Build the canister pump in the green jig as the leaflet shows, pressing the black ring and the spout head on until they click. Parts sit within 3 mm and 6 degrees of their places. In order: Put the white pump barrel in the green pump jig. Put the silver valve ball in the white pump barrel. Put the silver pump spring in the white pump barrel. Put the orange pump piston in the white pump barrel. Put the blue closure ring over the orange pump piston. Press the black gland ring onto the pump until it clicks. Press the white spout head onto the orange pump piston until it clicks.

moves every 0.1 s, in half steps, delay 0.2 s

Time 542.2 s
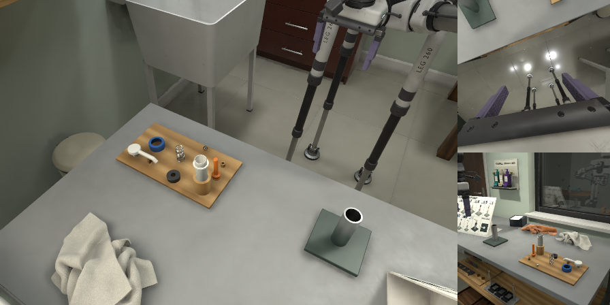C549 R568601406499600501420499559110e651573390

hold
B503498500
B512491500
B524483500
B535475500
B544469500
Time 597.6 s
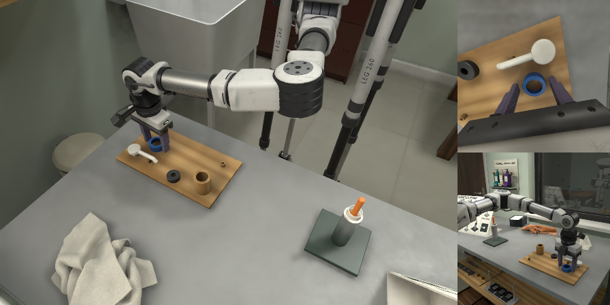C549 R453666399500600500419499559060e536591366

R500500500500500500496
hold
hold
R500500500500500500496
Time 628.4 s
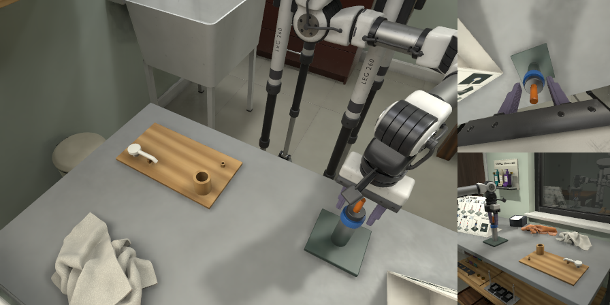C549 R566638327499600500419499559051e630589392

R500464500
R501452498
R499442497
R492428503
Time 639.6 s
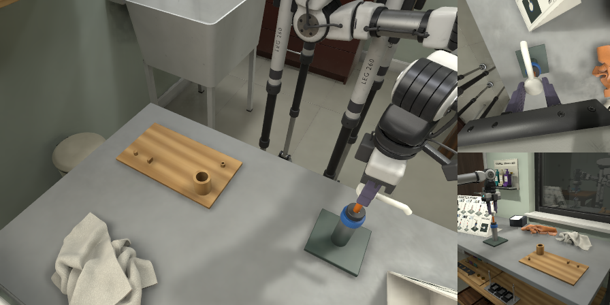C549 R567621327499600499449499414034e627575393

R504506502500498500500
hold
R500504500
hold
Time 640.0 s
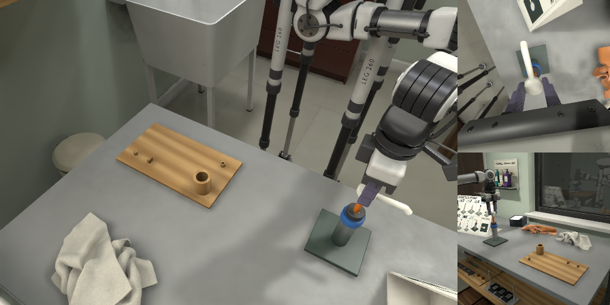C549 R567621327499600499451499413034e628576393

R500502500
hold
hold
R500502500
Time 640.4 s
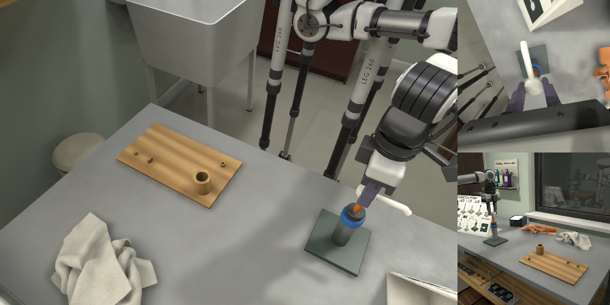C549 R567622327499600499451499413034e628576393

hold
R500504500
hold
R500504500
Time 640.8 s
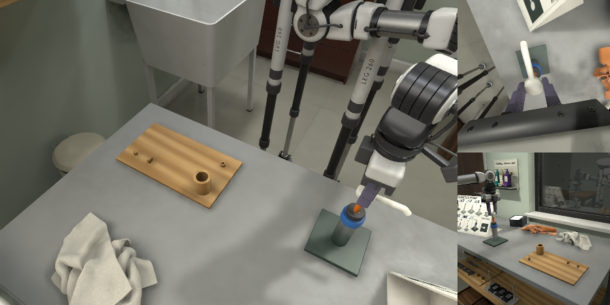C549 R567622327499600499451499413034e628576393

hold
R503504499
R503504499
hold
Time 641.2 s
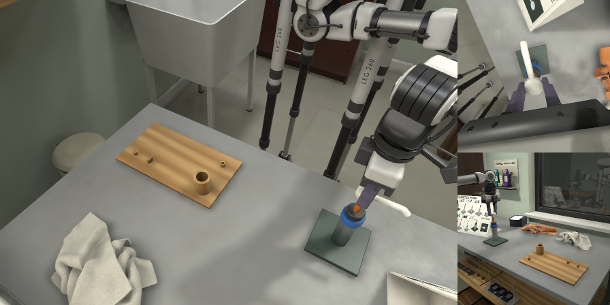C549 R567623327500600499450499413034e628577393

hold
R498504499
R498506499
R500508500
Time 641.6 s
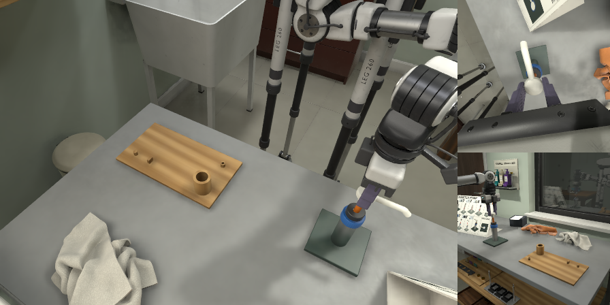C549 R568623327499600499451499413034e628577393

R500508500
R500510500
R500510500
R500508500
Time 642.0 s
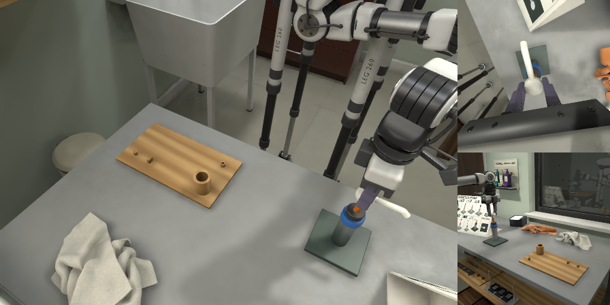C549 R567624327499600499451499413034e628577393

R500510500
R500512500
R500512500
R500514500
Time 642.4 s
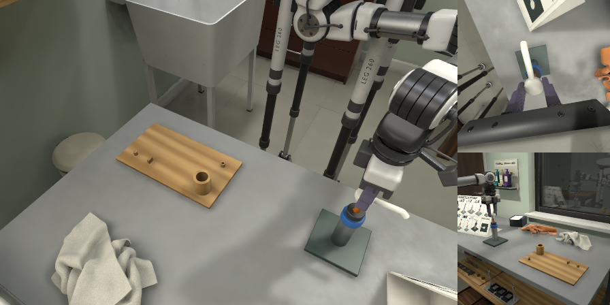C549 R567625327499600499450498413034e628578393

R500516500
R500516500
R500516500
R500516500
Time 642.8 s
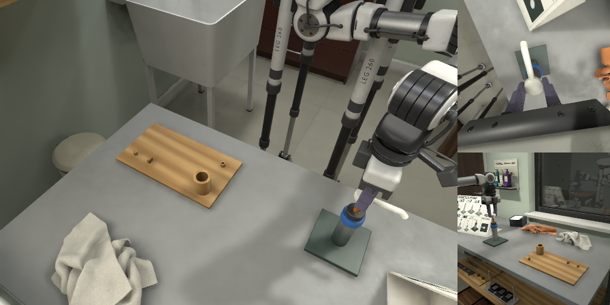C549 R567626327499600499451498413034e629578393

hold
R501514498
hold
hold
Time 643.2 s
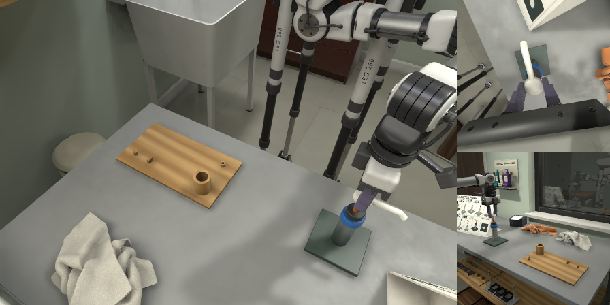C549 R567626327499600498451498413034e629578393

R502514501
hold
R502516501
R500518500
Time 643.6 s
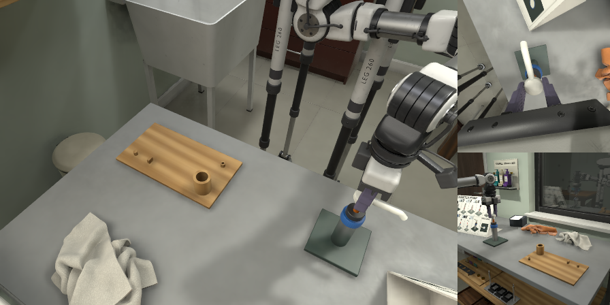C549 R567626327499600498451498413034e629578393

hold
R500520500
hold
hold
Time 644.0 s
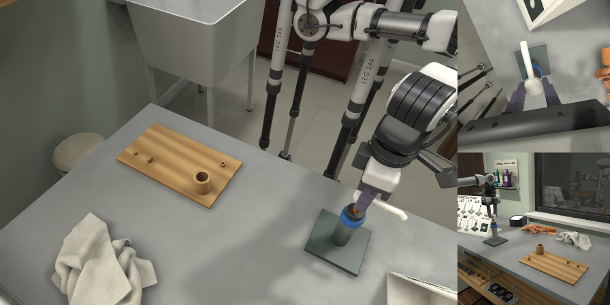C549 R567626327499600498451498413034e629578393

R503516499
R503512499
R503506499
R502502501
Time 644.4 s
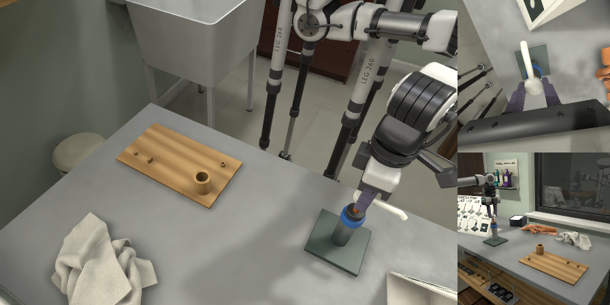C549 R567626327499600498451498413034e629578393

R500500500
R500498500
R500496500
R500494500
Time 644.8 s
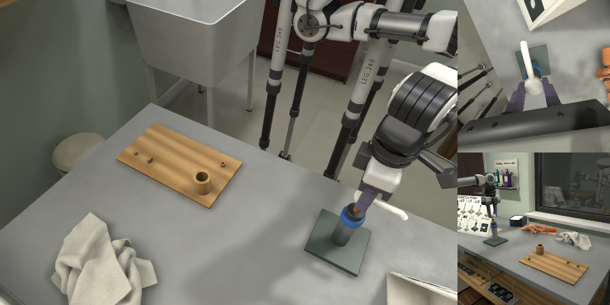C549 R567626327499600499451499413034e629578393

hold
hold
hold
R498496499
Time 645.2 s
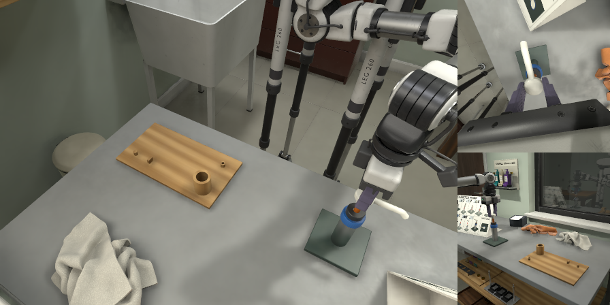C549 R567625327499600499451499413034e629578393

R498494499
R498492499
R500492500
R500492500
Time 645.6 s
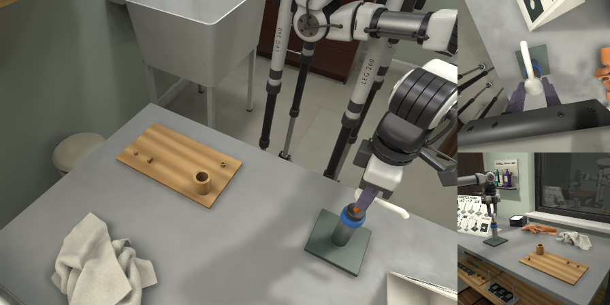C549 R567624327500600499451499413034e628577393

R501492498
R501492498
R500494500
R500494500
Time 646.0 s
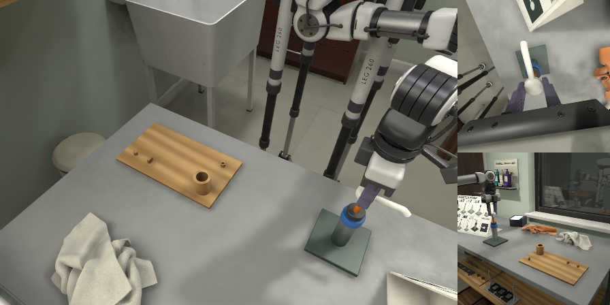C549 R567622327499600499451499413034e628576393

hold
R500496500
hold
hold
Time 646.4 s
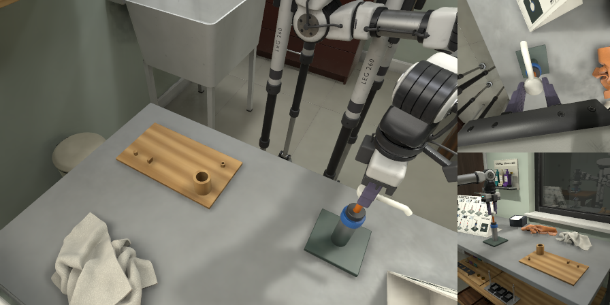C549 R567621327499600499451499413034e628576393

hold
R502504501
R502506501
R500508500
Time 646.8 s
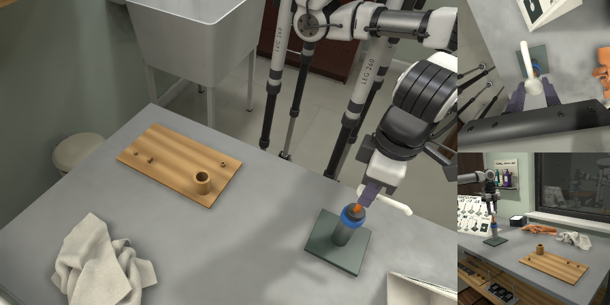C549 R567621327499600499451499413034e628576393

R500510500
R500510500
R501510498
R501510498
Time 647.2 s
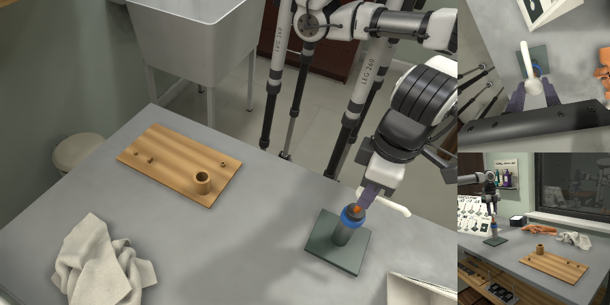C549 R567623327500600499450499413034e628577393

R500510500
R502508501
R502506501
R500506500
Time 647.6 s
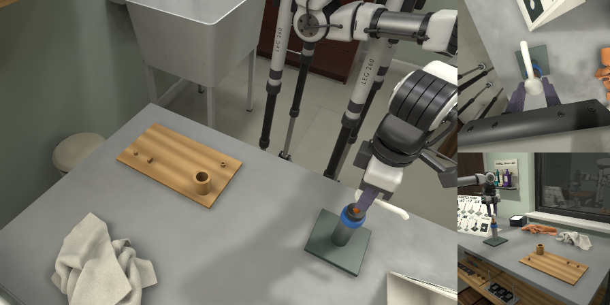C549 R567625327499600499450499413034e628578393

hold
hold
hold
hold
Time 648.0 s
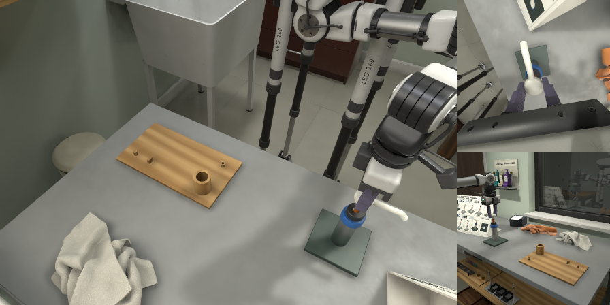C549 R567626327499600499451499413034e629578393

R500502500500500500526
hold
hold
hold
